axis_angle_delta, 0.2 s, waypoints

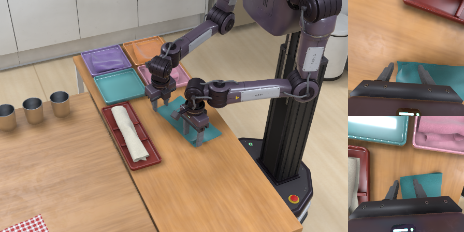R 449 -92 26, -7 -14 -99, -98 -18 10, 40. L 413 113 26, 2 4 -100, 19 -98 -3, 66. Base. Camera 1067 1300 1339, -33 -67 -67, -91 42 3

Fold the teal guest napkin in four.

right position: 0.4 0.1 0.1
left position: -0.1 0.1 0.1; rotation: 0.66 0.71 0.24 0.1
base: 0.0 0.0 0.0
